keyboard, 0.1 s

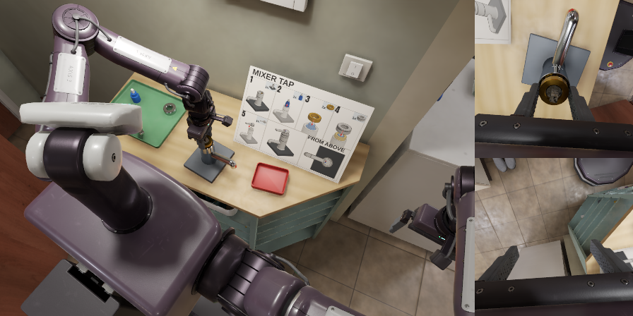R 397 726 179, 0 100 0, -84 0 55, 110. L -127 905 570, 0 100 0, -39 0 -92, 44. Base. Camera 1052, -2 88 48, 100 2 0

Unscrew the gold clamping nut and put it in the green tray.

L> s1 x13
